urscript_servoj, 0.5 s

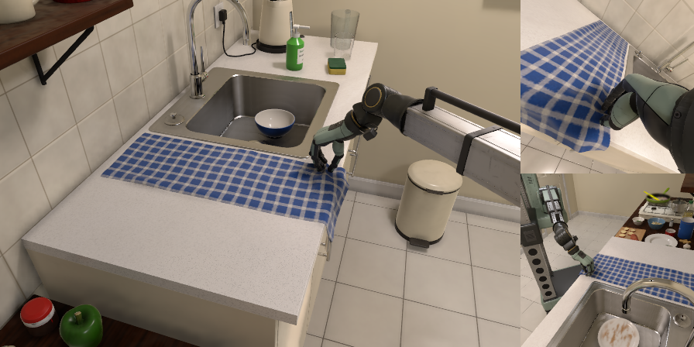R joints 90 86 132 133 29 -60 -52, 130 -736 926, 1 -1 -100, 67 -74 1, 11, tips 14 33 125, 21 60 126, 4 58 125, -13 54 122. Torso joints 669. Camera 680 -18 1564, -36 -72 -60, -89 45 0
servoj([1.5787, 1.4951, 0.132, 0.133, 0.4977, -1.0397, -0.9008])
rq_move(226)
set_thumb([0.014, 0.033, 0.125])
set_index([0.021, 0.060, 0.126])
set_middle([0.004, 0.058, 0.125])
set_ring([-0.013, 0.054, 0.122])
set_torso([0.669])

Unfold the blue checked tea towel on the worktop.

servoj([1.5768, 1.4914, 0.133, 0.134, 0.5016, -1.0345, -0.9026])
rq_move(255)
set_thumb([0.015, 0.040, 0.124])
set_index([0.021, 0.047, 0.125])
set_middle([0.004, 0.048, 0.125])
set_ring([-0.013, 0.047, 0.121])
